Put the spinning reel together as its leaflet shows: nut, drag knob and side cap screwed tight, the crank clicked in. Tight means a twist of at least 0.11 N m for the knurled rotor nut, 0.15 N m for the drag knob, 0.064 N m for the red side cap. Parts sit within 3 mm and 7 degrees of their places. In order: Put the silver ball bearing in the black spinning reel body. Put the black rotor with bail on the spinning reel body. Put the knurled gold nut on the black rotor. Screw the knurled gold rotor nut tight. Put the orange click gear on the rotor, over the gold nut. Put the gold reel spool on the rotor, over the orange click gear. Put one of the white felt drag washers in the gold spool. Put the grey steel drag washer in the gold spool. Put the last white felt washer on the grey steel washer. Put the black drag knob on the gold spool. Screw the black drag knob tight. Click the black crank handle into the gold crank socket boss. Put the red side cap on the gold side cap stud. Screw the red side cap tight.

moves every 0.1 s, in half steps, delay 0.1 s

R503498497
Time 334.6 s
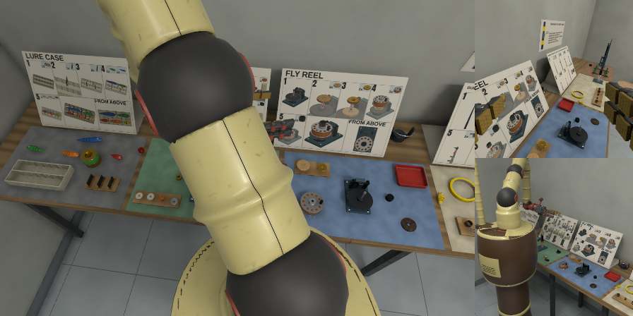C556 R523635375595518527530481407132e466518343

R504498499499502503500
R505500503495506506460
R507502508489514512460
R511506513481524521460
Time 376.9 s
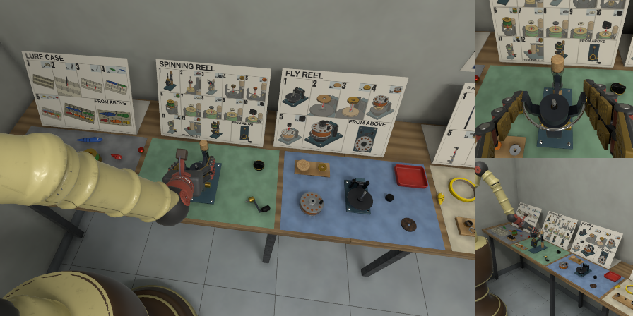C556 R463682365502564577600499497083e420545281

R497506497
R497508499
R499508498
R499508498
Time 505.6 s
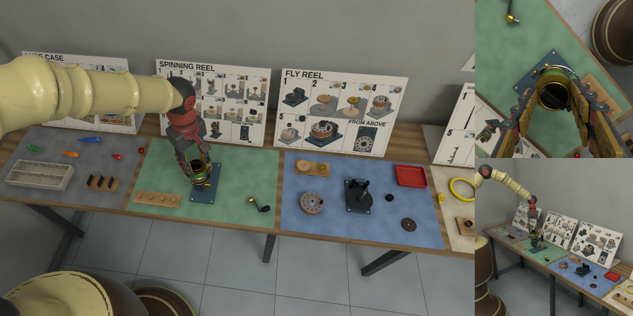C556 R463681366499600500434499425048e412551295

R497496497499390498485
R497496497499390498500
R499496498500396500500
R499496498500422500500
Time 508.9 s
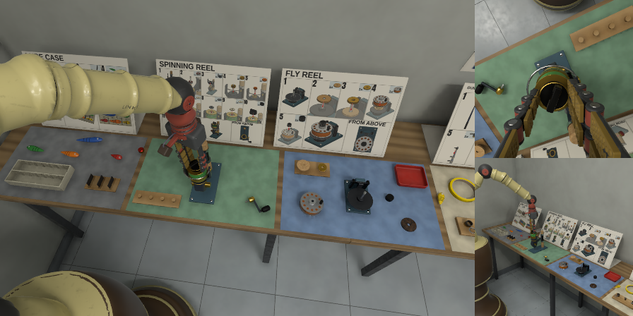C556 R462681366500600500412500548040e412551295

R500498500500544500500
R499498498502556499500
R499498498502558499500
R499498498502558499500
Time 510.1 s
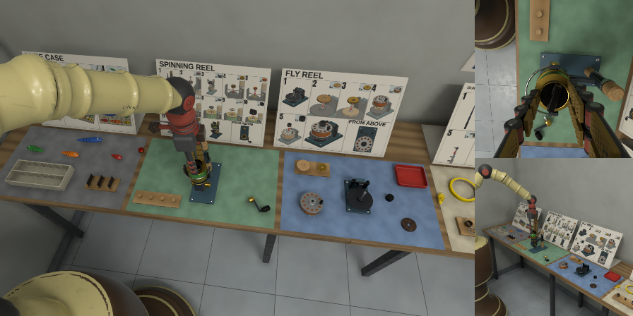C556 R462681366500600500507500600039e412551295

hold
hold
hold
hold
R497496497502516499500
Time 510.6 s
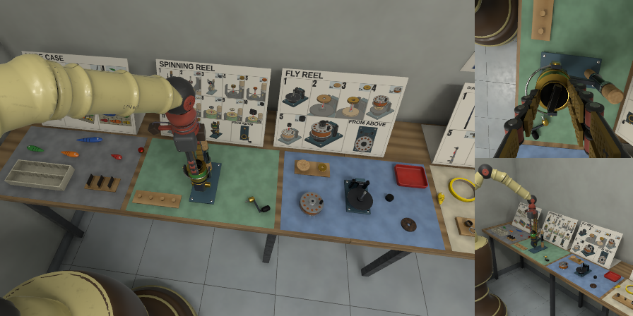C556 R462681366500600500496500600039e412551295

R497496497502534499500
R497496499500544500500
R499496496500494500500
hold
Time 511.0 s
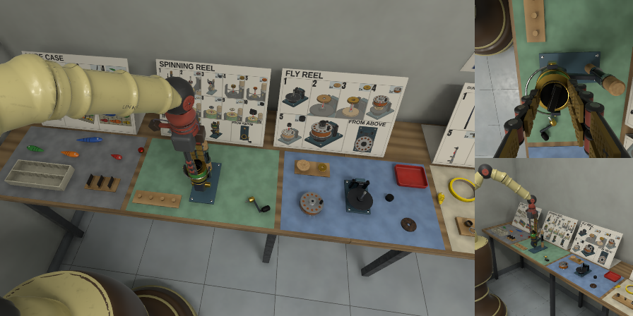C556 R462681366500600500515500599039e412551295

hold
hold
hold
R497496497500506500500
R497496497500512500500
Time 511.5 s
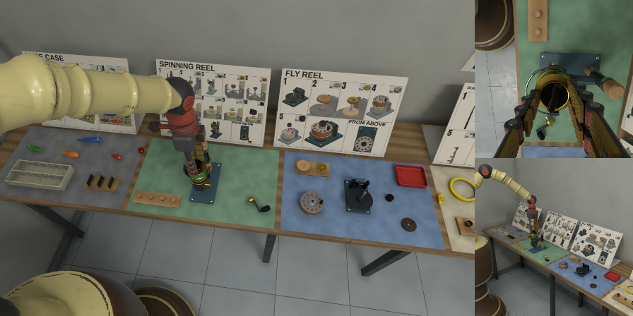C556 R462681366500600500505500600039e412551295

R497496497500512500500
R497496497500506500514
R499496496500502500510
hold
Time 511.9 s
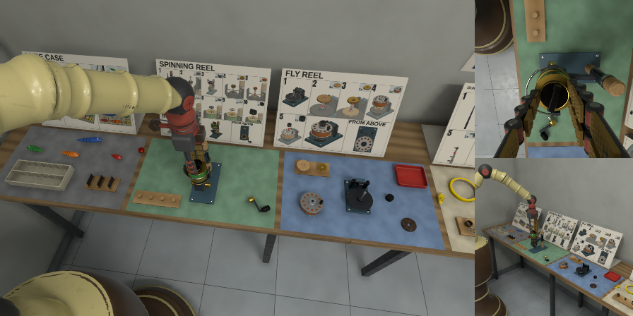C556 R462681366500600500510500599039e412551295

hold
hold
hold
hold
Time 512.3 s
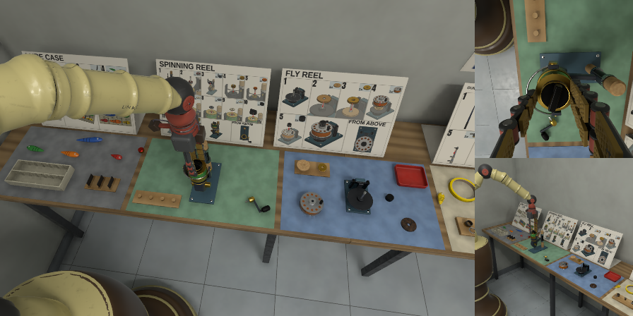C556 R462681366500600500510500599050e412551295

hold
R497488499
R499476498503498501494
R504466494508492504500
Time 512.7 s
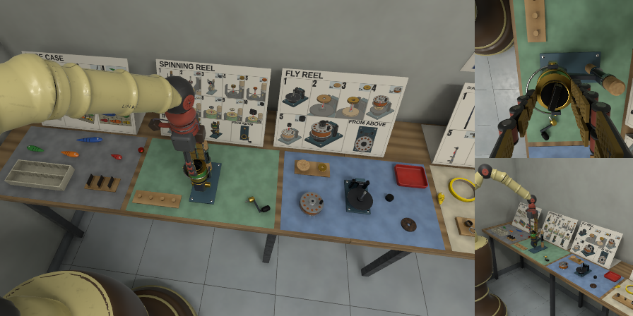C556 R462680366500600500510500599049e412551295

R511462490513484508500
R519464488523472512500
R527472485530464515500
R534488481536456514500
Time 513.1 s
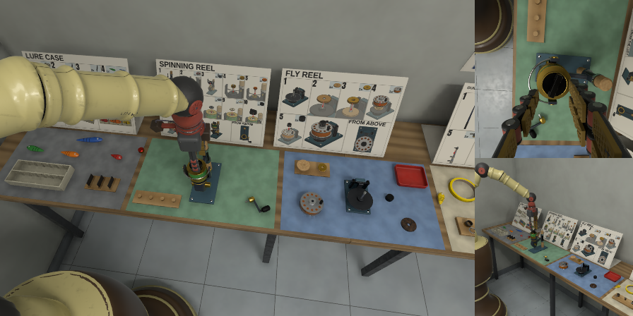C556 R466673365493599512496488599044e412548289

R538502479541454510500
R539512479544454500500
R539516479544456494500
R539520477543456484500
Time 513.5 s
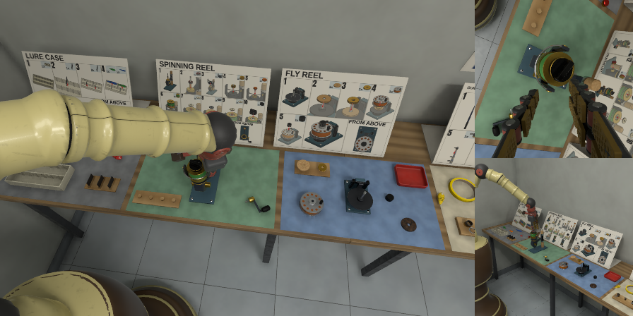C556 R474674361480591536466459585044e419550283

R543526478541456476500
R547536476536454469500
R553546477531450465500
R559558475524442459500
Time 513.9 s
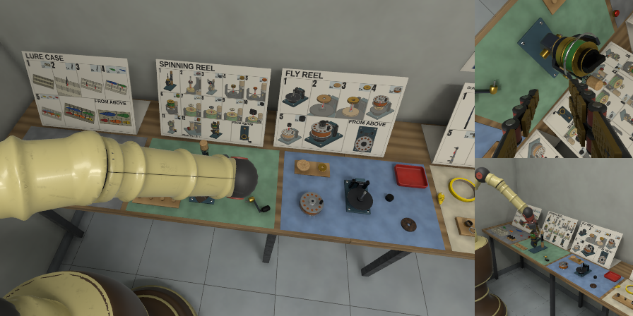C556 R484681356480582554435448555044e427555279

R565564475520434451500
R569572473511424448500
R574576474500418448500
R572576475492422450500
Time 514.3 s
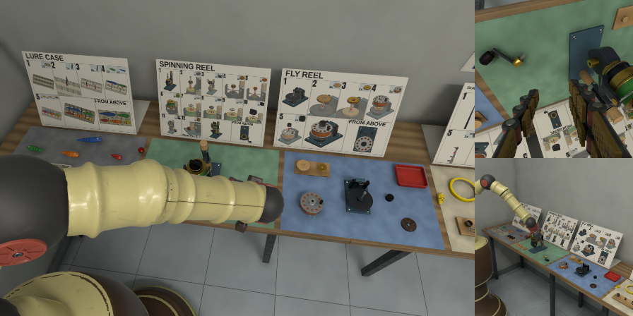C556 R498696351479582553405471508044e440566280

R563574480488430456500
R546562485486446464500
R530550490487462473500
R517532493493480483500
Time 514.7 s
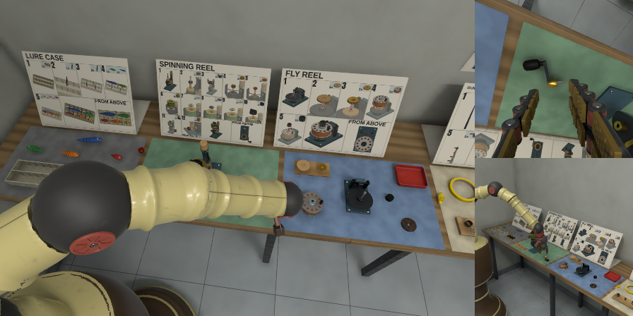C556 R510711348482591538407496464044e451578285

R504518494498492492500
R501506497499498496500
hold
hold
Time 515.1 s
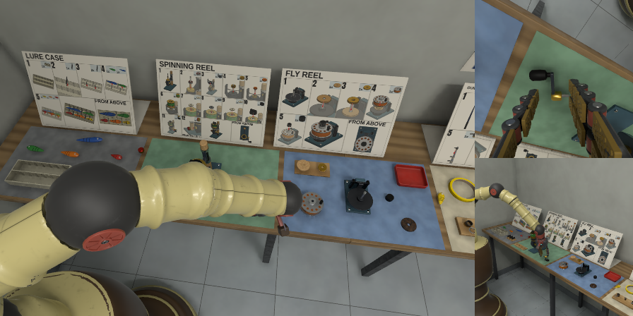C556 R512716347484592535409500458044e452581287

R497496499
R497498499500500500480
R497504503
R496514508500502500500
R495530512
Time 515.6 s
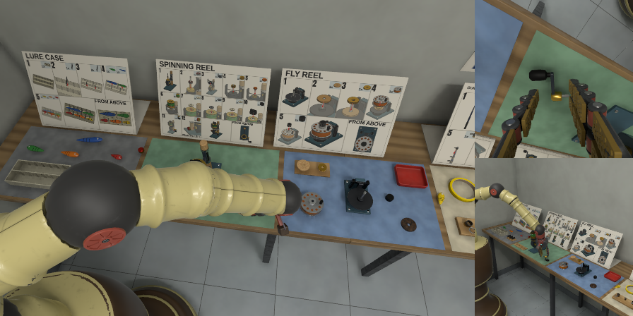C556 R512716348484593534409500458044e453581288

R494540514
R494534513
R494520508
R499506503
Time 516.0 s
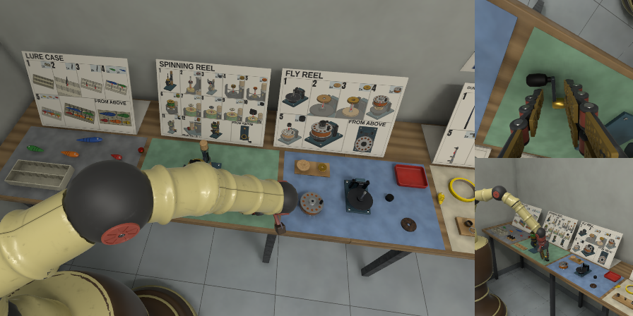C556 R511724351484593534409499459026e455586291

hold
hold
hold
R497498499
R498500501
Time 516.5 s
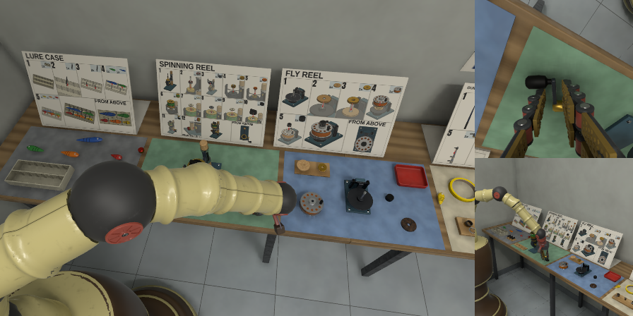C556 R511725351484593534409500459023e455587291

R496502501
R498504501
R498502501
R497496499
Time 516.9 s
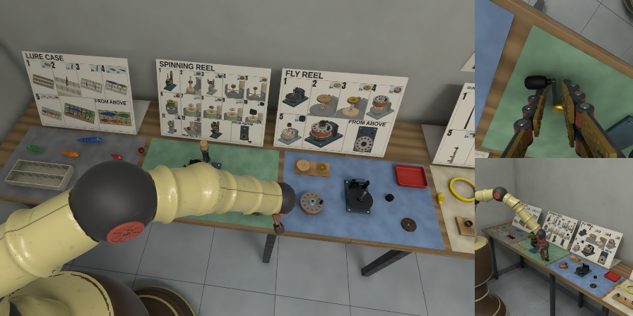C556 R510726352484593534409500459024e455587291

hold
hold
hold
hold
hold
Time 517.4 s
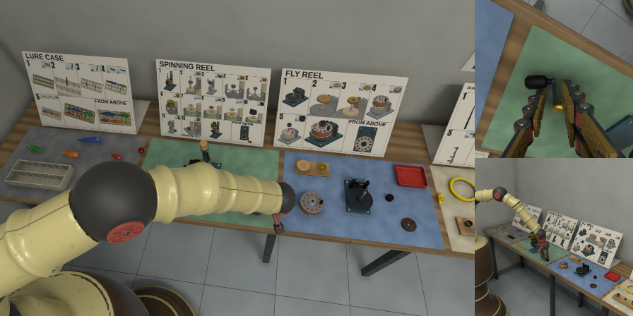C556 R510726352484593534409500459024e455587292

R499496498500500500476
hold
hold
hold
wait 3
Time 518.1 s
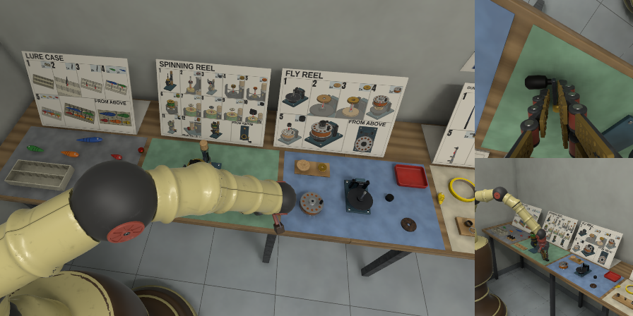C556 R510726352484593534409500459008e455587292

hold
hold
hold
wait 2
R497488497
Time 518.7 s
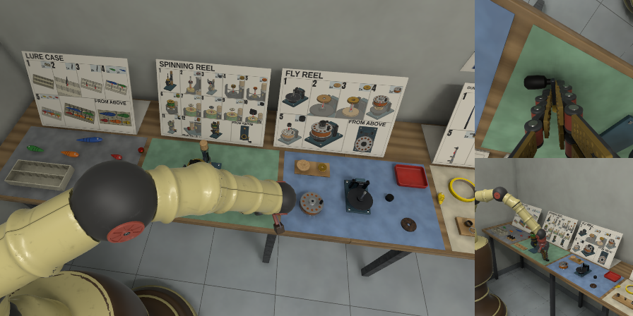C556 R510726352484593534409500459005e455587292

R494474496502502499500
R484452497501510497500
R467434496501522497500
R444424495502538499500
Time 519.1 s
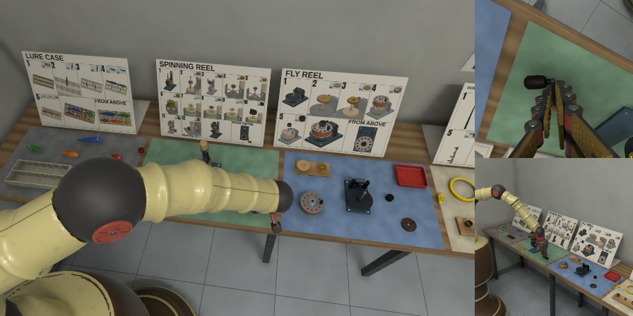C556 R509720352487593536407501464005e452583290

R422428494503550501500
R411448497501554502500
R408470502499548503500
R421494511499536504500
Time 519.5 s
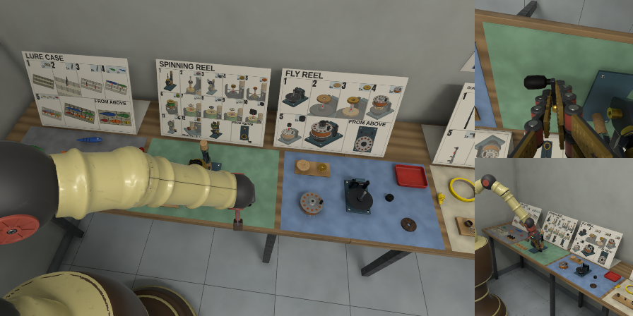C556 R492707351501592539400502498005e434567285

R441506513499522504500
R463508510
R479502507
R488498502
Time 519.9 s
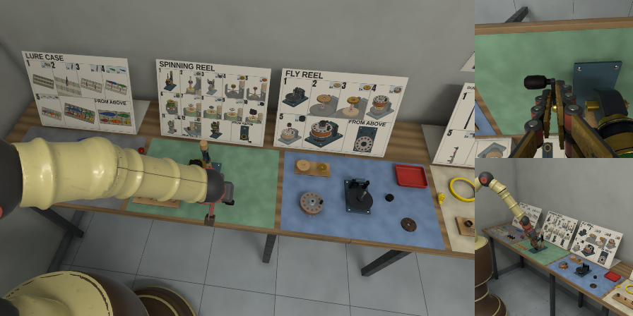C556 R482709353505593537401500512005e426563286

hold
hold
hold
R494496500501502502500
R489496504
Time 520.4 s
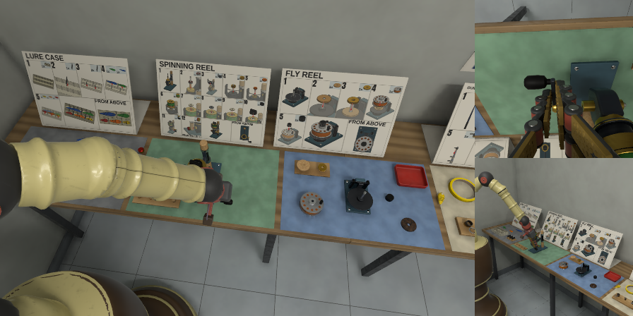C556 R481709354504593537401500512005e425563286

R485498505501500502500
R487498504501500502500
R492496501
hold
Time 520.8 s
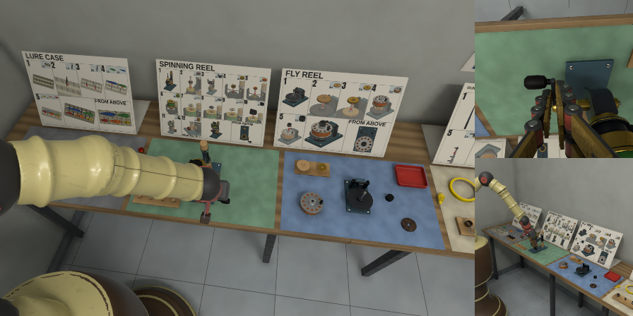C556 R478709355503593538401498513005e425563287

hold
hold
R497498499
R494498500
R489496499
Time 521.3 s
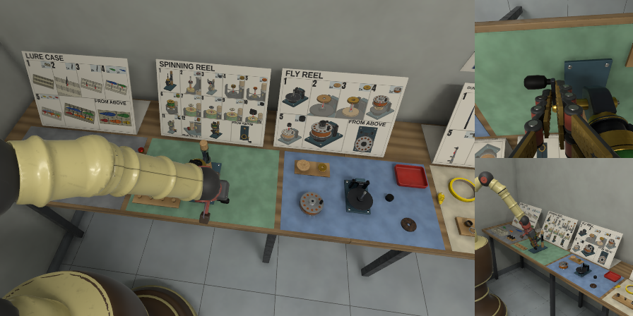C556 R478709355503593538401498513005e424563287

R487496498
R485496499
R481498500
R477498501
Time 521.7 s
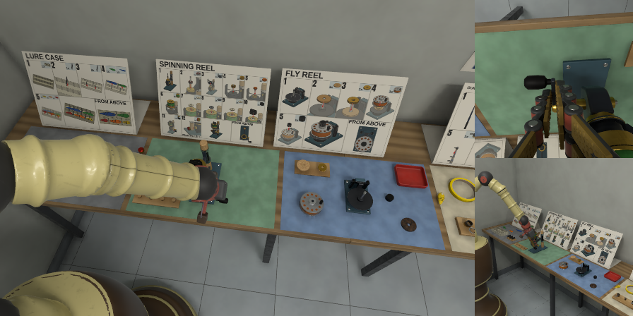C556 R477709355505593538401499514005e423562286

R497496499500500500500
hold
hold
hold
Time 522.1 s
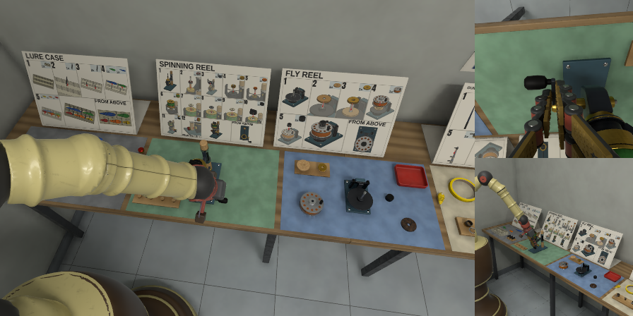C556 R477708355506593537401500515005e422562286

hold
R499498496501498502500
R501498496501496504500
R501498496501496504500
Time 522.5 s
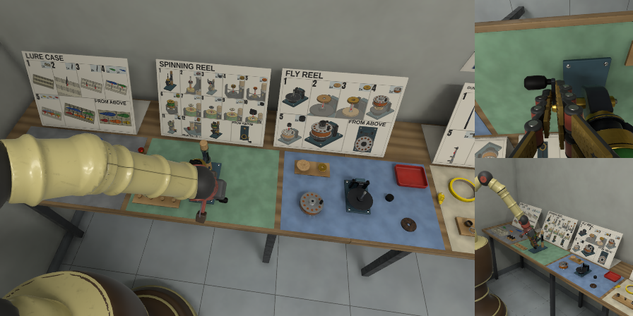C556 R477708355505593537401500515005e423562286

R501498496501496504500
hold
R499496498500500500500
hold
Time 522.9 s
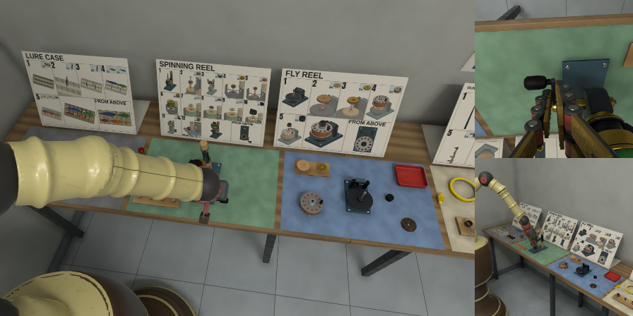C556 R477709355502592538401497512005e424563286

hold
hold
hold
R501496496
hold
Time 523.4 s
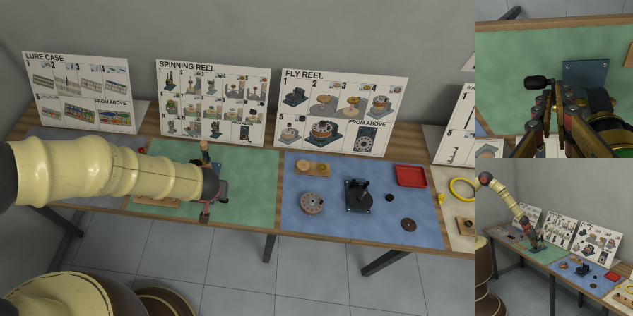C556 R478709355502592538401497512005e424563286

hold
hold
R496498499
R492498501
R489496499
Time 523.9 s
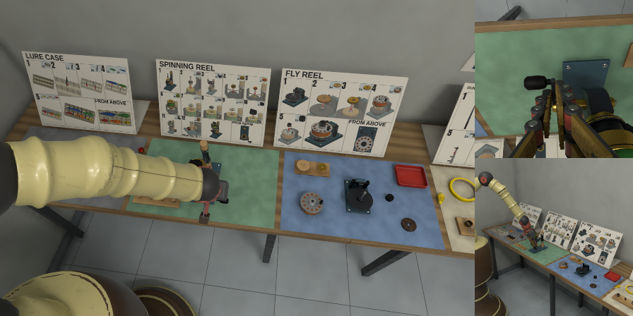C556 R477709355502592538401497512005e424563286

R487494500
R484496501500500500500
R482498502
R485496500
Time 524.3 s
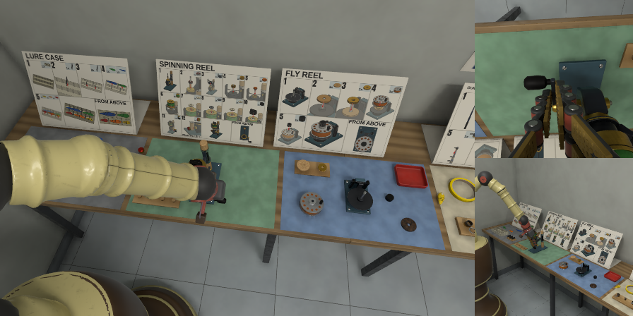C556 R475709355503593537401498513005e423562286

R487496500
R489496499
R485496500
R482496502
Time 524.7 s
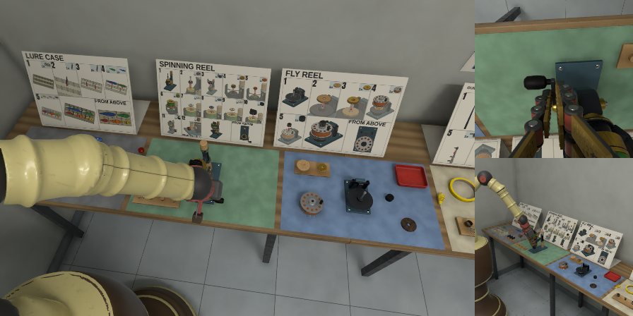C556 R474709355504593537401499513005e421562286

R477496501
R497496499500500500500
hold
hold
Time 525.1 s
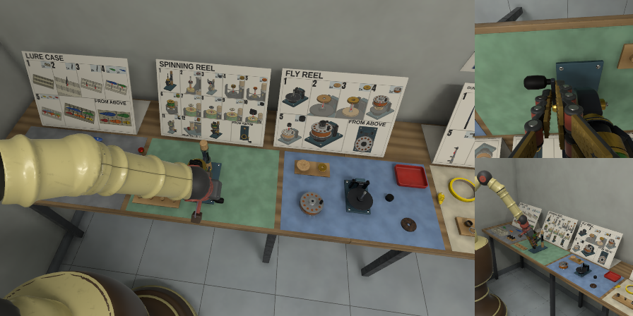C556 R474709355505593537401500513005e420561286

hold
hold
R497496499
R499496498
hold
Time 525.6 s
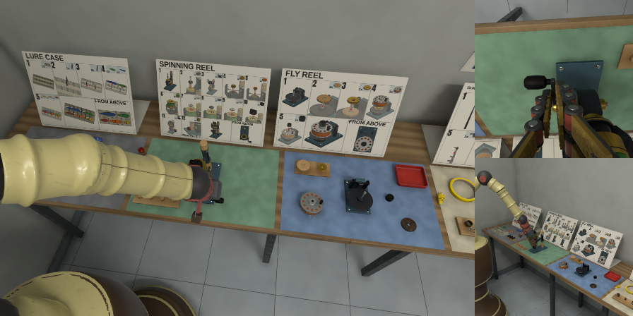C556 R474709355505593537401500513005e421561286

hold
hold
R501496497
hold
hold
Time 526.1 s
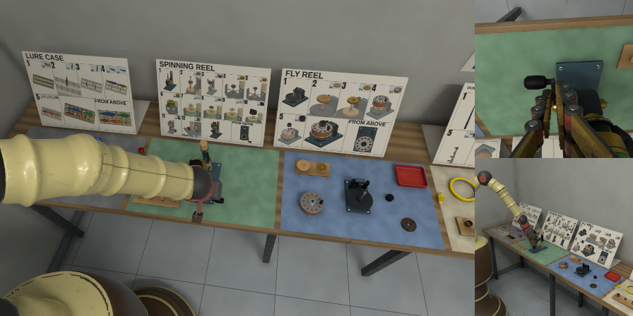C556 R474709355504593537401499513005e421562286

R499496498
R496496499
hold
R493496498500500500514
R491496499500500500505
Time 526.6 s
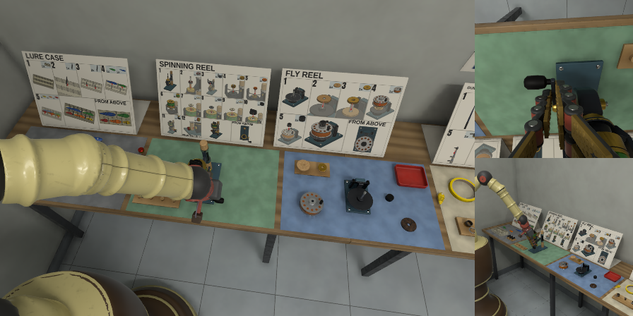C556 R474709355504593537401499513005e421562286

hold
R489496499
R489496499
hold
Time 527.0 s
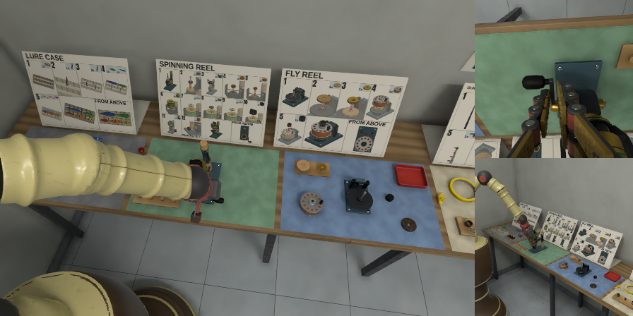C556 R473708355505593537401500513012e421561286

hold
hold
R496498499501500502508
R497498499
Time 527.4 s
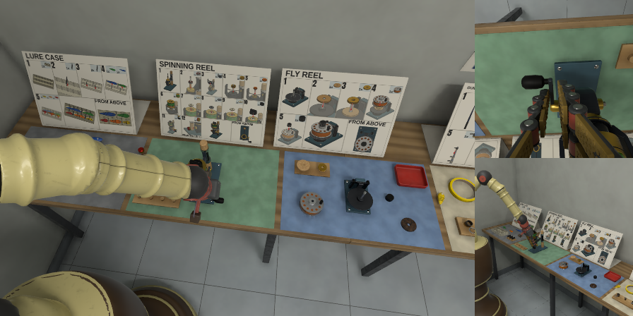C556 R473708355505593537401500514012e420561286

R499498498
hold
R501496497
hold
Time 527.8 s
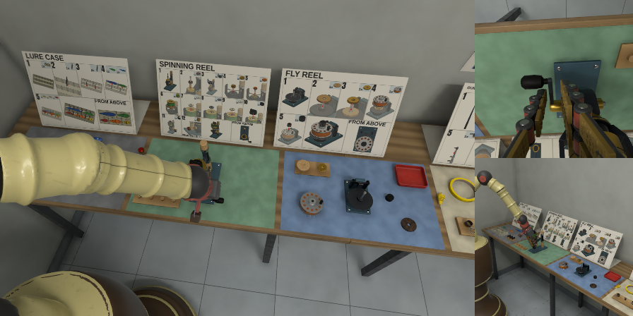C556 R473709355504593537401499513020e421561286

hold
hold
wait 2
R498490494
R497482490
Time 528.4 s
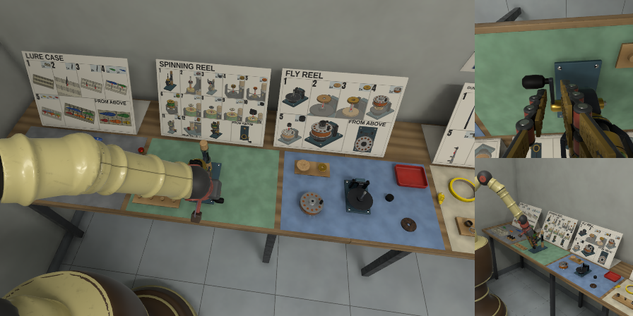C556 R473708355504593537401499514020e421561286

R497466484
R498452480
R500436475
R502426472502498499528
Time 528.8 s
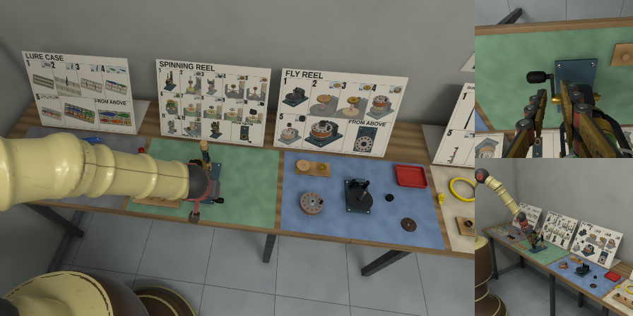C556 R473701352504593537401499514020e418558283

R500416481506496500500
R491412492513494500500
R473412513520490502500
R452418532527484504500
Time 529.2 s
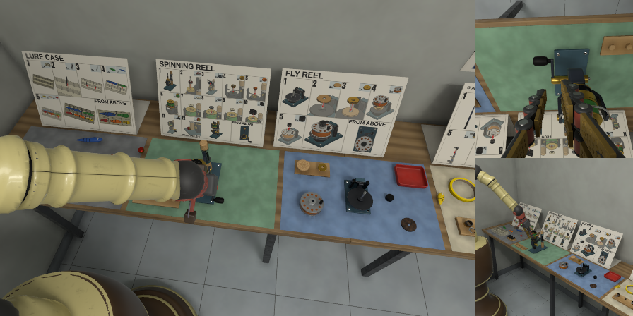C556 R472684349503590544401499510024e410550274

R432436551532480507500
R417454562535480510500
R407480570533480512500
R403500571529480512500
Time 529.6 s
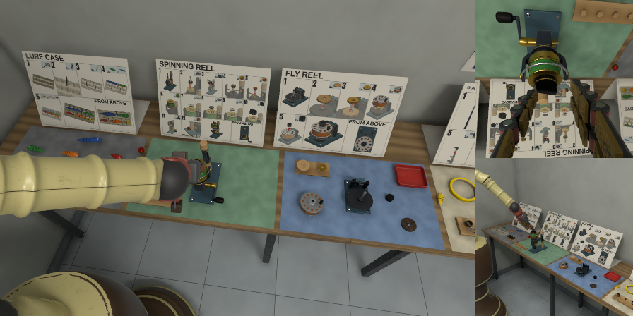C556 R458672361493578562400493497048e401550268

R405526571520480510500
R409540569513480508500
R411556569504478507500
R413562570496474506500
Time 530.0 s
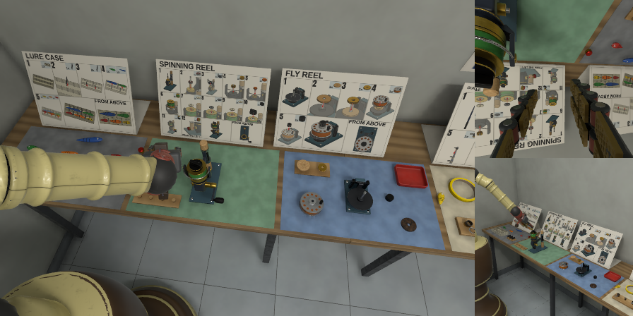C556 R438679376478570569402488482048e402555273

R416566571485468505500
R418564571477466501500
R421560568469466495500
R423556562464466486500
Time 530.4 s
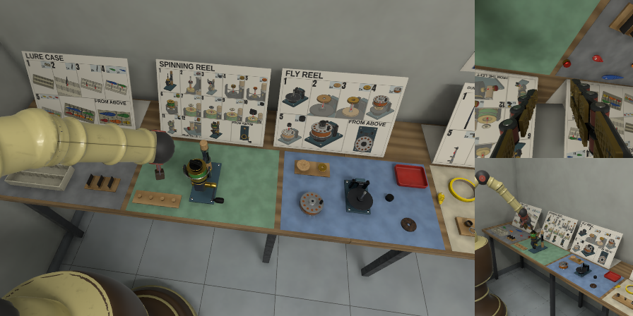C556 R421693391463577552409482462048e407562290

R429550559465472478500
R433548553471478469500
R441546544478484465500
R449546537485490465500
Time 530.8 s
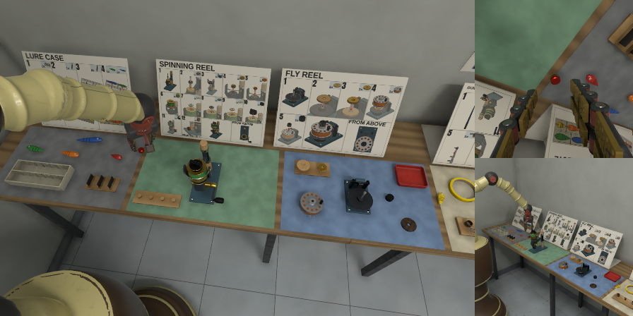C556 R407704403471592525415487449048e404566311

R461542529491494471500
R472538517498498480500
R485526507501500489500
R494516500501500496500
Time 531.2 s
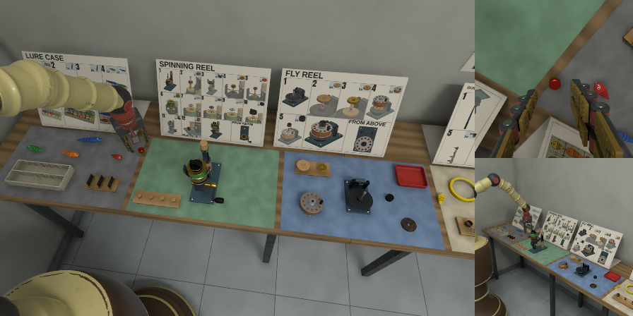C556 R399714409488598518416499446048e395571322

hold
hold
hold
hold
R498504501500500500489
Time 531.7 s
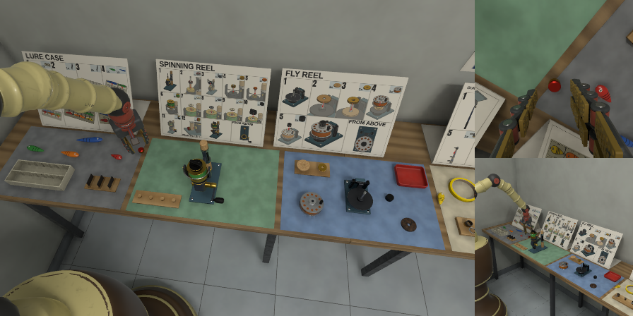C556 R399715409489598518416500446048e394572323

R496514501
R493526504
R492532507
R493532504
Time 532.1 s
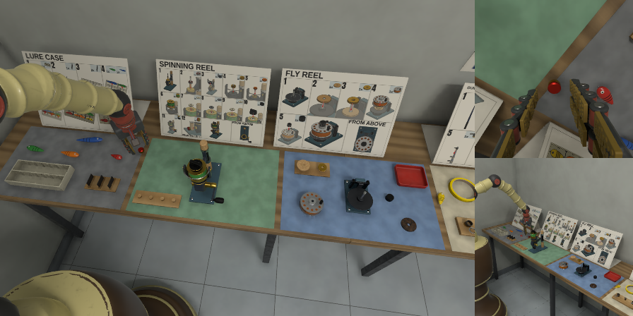C556 R398719409489598517416500446044e394574325

R495528504
R496518501
R496510501
R497502499
